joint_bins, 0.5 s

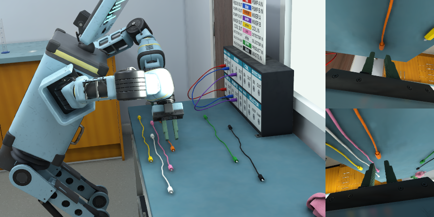R joints 146 53 -120 127 -99 111 -23, 419 -374 909, 1 -65 -76, 100 2 0, 24. L joints 148 -7 -116 97 -68 100 -7, 416 46 909, 8 64 -76, -99 13 1, 27. Torso joints 341. Base. Camera 220 -1929 1540, 11 94 -32, 99 -13 -6

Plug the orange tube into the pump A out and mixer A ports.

116 127 120 126 115 118 133 55 118 127 121 134 115 117 129 62 129 128 128 128
